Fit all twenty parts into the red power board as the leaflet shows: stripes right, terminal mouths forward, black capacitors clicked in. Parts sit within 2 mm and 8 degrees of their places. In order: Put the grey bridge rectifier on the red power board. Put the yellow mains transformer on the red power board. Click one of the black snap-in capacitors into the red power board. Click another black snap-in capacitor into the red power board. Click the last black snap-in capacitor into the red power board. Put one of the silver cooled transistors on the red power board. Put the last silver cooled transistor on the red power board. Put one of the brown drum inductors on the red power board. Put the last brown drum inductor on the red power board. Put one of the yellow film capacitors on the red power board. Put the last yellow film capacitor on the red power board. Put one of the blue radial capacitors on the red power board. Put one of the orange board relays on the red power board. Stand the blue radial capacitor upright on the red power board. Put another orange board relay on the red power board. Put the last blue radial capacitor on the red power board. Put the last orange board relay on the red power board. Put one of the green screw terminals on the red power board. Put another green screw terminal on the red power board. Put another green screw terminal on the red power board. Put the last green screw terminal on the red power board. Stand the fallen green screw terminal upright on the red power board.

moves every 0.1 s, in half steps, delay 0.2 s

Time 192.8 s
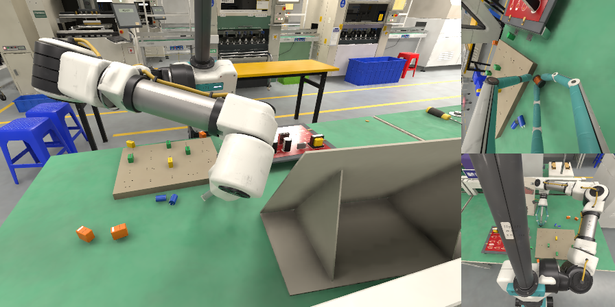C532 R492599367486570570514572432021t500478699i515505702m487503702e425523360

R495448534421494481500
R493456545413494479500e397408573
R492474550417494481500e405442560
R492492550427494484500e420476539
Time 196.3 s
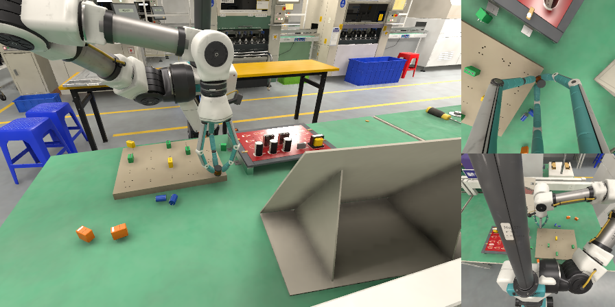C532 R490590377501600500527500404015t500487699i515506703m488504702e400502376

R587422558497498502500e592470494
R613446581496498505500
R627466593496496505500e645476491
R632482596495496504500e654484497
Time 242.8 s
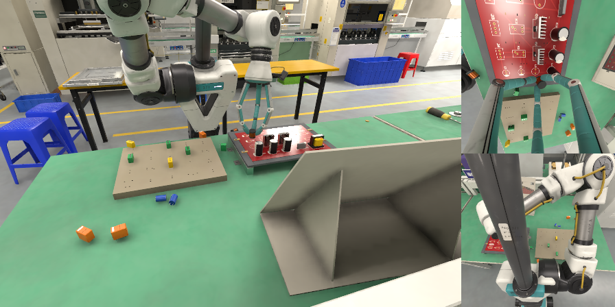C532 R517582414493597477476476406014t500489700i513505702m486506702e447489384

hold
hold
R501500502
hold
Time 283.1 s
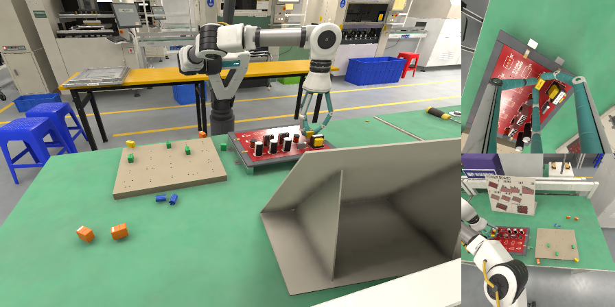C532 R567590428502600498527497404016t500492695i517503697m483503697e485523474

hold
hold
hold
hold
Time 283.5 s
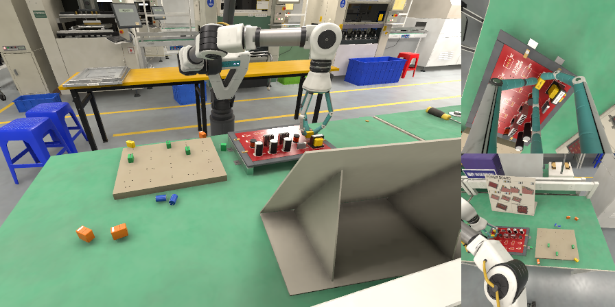C532 R567590427502600498527498404016t500492695i517503698m483503697e485524474

R501498502504500502500
R501498502505500504500
R502500503507500502500
hold
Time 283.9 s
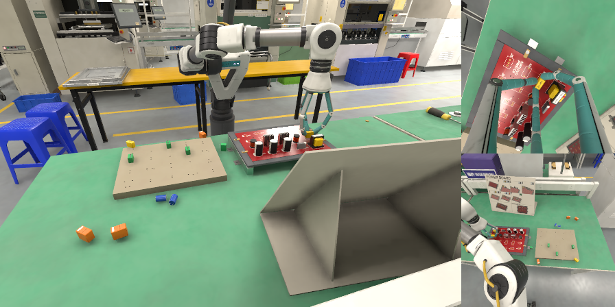C532 R567590427501600498527498404016t500492695i517503698m483503698e485524474

hold
hold
R501498504
R501502502
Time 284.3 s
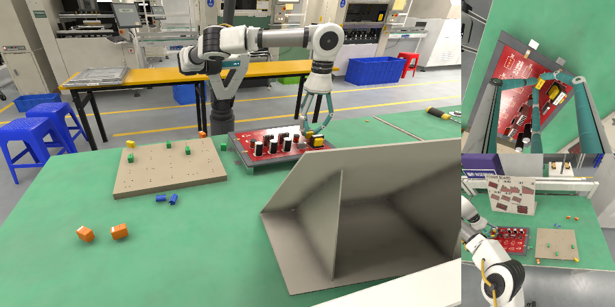C532 R567590428500600501527501404016t500492695i517503698m483503698e488525475

hold
R501504502
hold
R501504504
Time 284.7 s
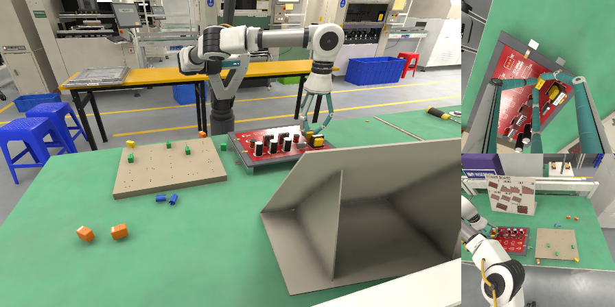C532 R567591428500600501527501404016t500492695i517503698m483503698e488525475

R500504503
R500504503
hold
hold
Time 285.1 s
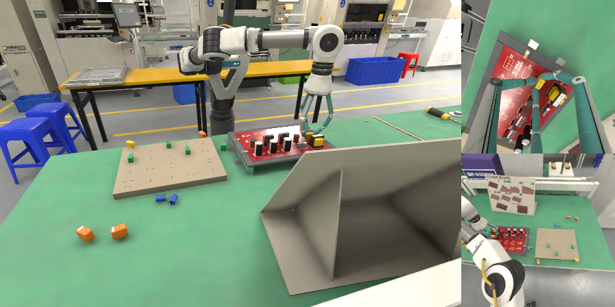C532 R567591428500600501527501404016t500492695i517503698m483503698e488525475

hold
R501502504t500498501i487498497m513498497
R499504506t500490503i495503499m504503499
R500502503t500482504i505509501m495509501
R500498503t500482503i508511502m491511502
R500480500i509511502m491511502
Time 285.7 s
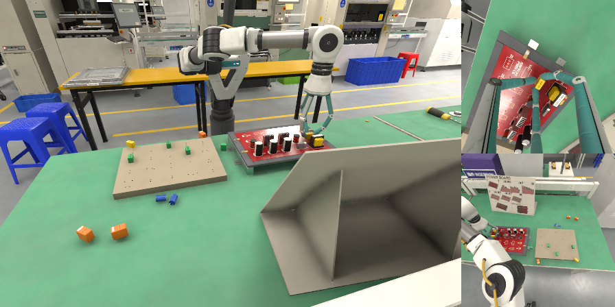C532 R567591428500600501527501404021t500486697i518504698m482504698e488526475

R500456503i505505501m495505501
R495426504500498500500i501501500
R482410503
R441424501500494500500m501499500e452462495
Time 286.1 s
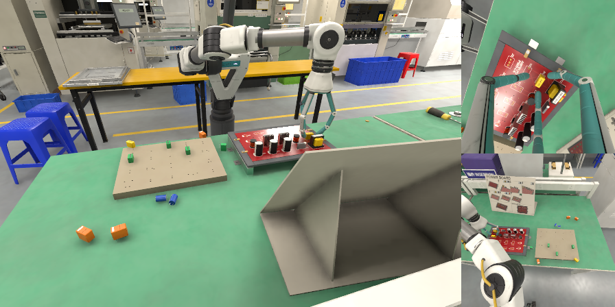C532 R567588427500600501527501404047t500471699i526516700m474515700e488525475

R393452499500488500500e389460474
R357474498500484500500
R343486499500480500500
R341492503500478500500
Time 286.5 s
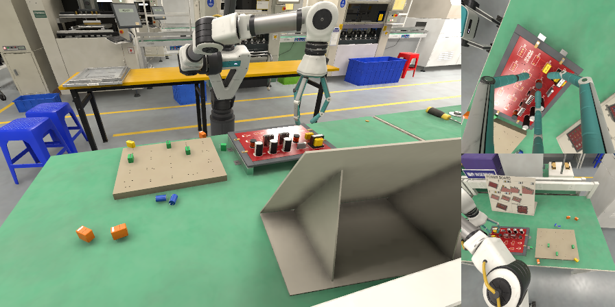C532 R557577427500600501531501405046t500471699i526515699m475515700e481518475

R342496501501476502500e345498487
R345496502501474502500
R347496501501472502500
R346498499501470502500e363518509
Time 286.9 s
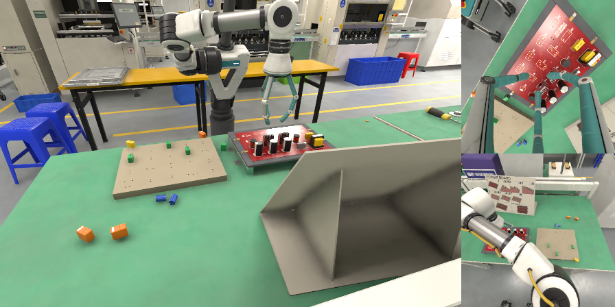C532 R531576426501600501542500409046t500471699i526515699m475515700e453516470

R344498497500470500500e366520516
R344496497500470500500e371524523
R346496499500470500500e374528528
R346498499501468502500e384530531
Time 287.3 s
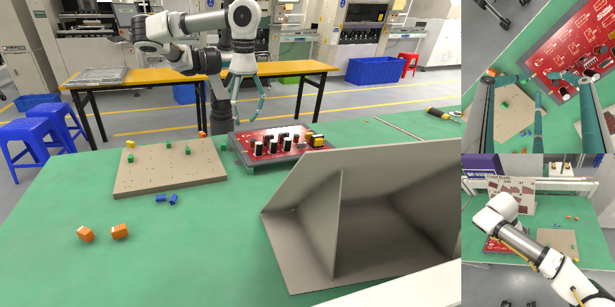C532 R506576425501600500557500418046t500471699i526515699m475515700e430517471

R344496500500468503500e388534537
R344496500500468503500e394536541
R344496500498470501500e397536546
R344496500500470500500e404536548
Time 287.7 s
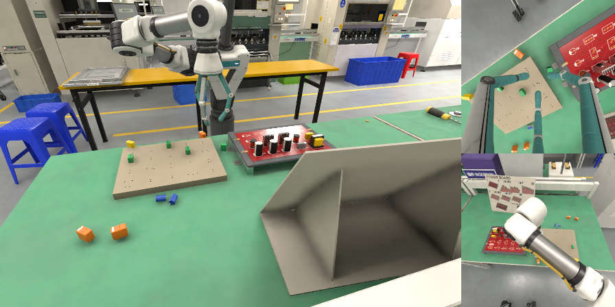C532 R481576424501600500570500429046t500471699i526515699m475515700e409521476

R346498499500470500500e412538549
R346500496501472502500e421538551
R346502499500474503500e427540549
R346504499500476503500e432542550
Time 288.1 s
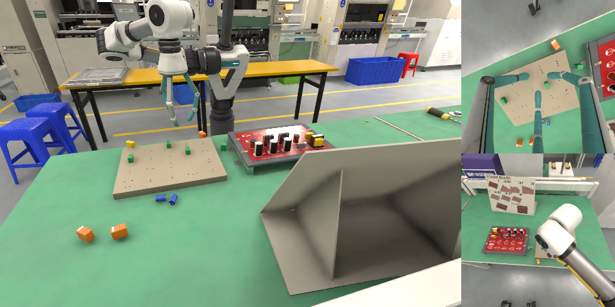C532 R455576422501600500581499442046t500471699i526515699m475515700e392527484

R346508499498476501500e436540552
R352516497498480501500
R364524500498482501500
R397540501500488503500
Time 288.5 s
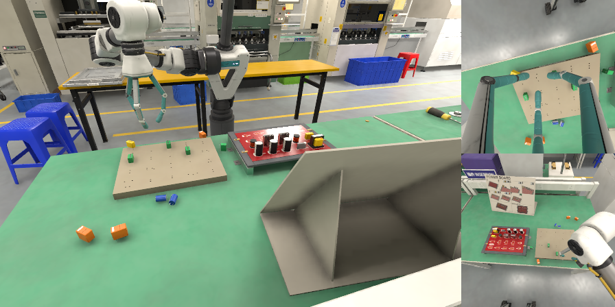C532 R430577421501600500589499454046t500471699i526515699m475515700e380533493

R432554502500492503500
R467554502
R487546502
R497528502
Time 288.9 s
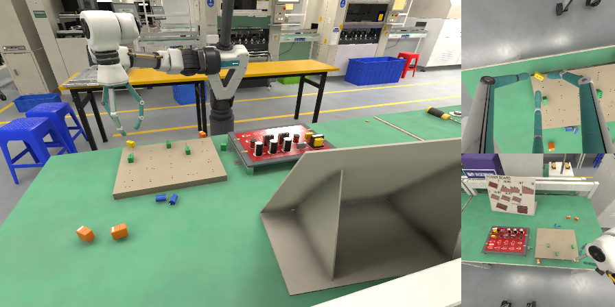C532 R414584421501600500592499460046t500471699i526515699m475515700e373539499

R501514502500500500500
R501502502
hold
hold
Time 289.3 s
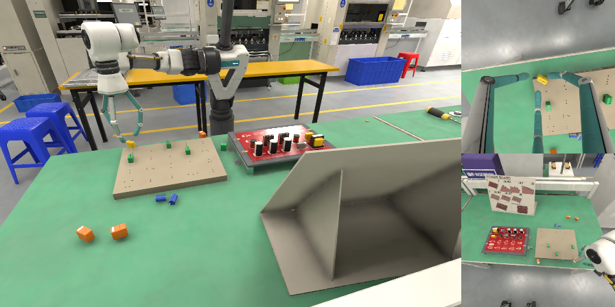C532 R412589421500600500592499460046t500471699i526515699m475515700e371542501

hold
hold
R502496503
R504496502
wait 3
R502508503500502500500t500502500i498499500m503499500
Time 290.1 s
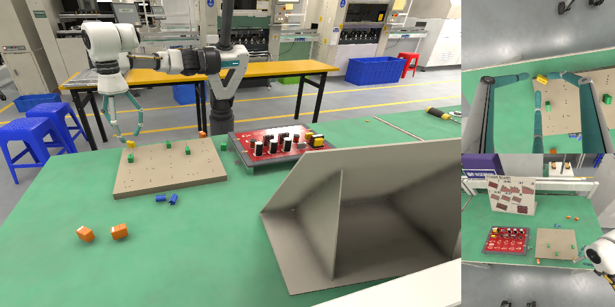C532 R413589421501600500592499460046t500471699i526515699m475515700e371542500

R502518503500504500500t500507500i493496500m507496500
R502524503t500511500i490494500m510494500
R502520503t500511500i490494500m510494500
R504514502t500511500i490494500m510494500
R502510503t500502500i497498499m503498499
